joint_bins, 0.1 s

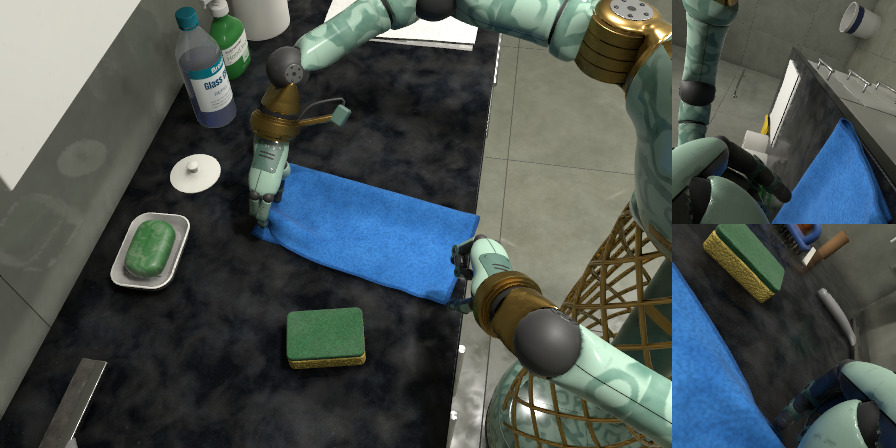R joints 98 66 68 66 -56 -46 -55, 481 -367 32, 9 -11 -99, 79 62 0, 21, tips 13 16 104, 13 63 105, 5 36 63. L joints 82 18 100 86 -59 -53 -78, 368 -98 101, 19 -45 -87, 60 76 -26, 26, tips 13 -13 105, 13 -66 105, 6 -37 62. Torso joints 706. Camera 641 166 724, -26 -53 -81, -85 53 -7

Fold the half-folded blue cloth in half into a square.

128 128 128 128 128 128 128 44 128 130 128 128 126 128 128 128 128 128 128 128 128 128 128 128 81 128 128 128 128 128 128 128 128 128 128
